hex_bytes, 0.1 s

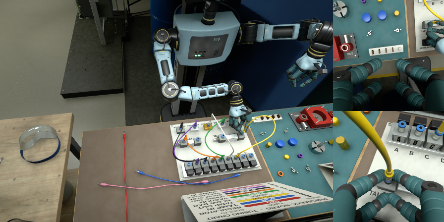R 399 860 494, 26 74 -62, -91 -2 -41, 5, tips 19 -10 131, 19 11 131, -19 5 128, -19 -5 128. L 580 610 591, 0 99 -12, -100 0 -1, 18, tips 19 17 131, 19 -17 131, -19 -17 131, -19 17 131. Base. Camera 1786, 2 82 57, 100 -3 0

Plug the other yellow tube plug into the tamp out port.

7EE80281F800800800FFF800800800800800800800800800800800800800800800800800800D6F800800800800800800800800800800800800800800800
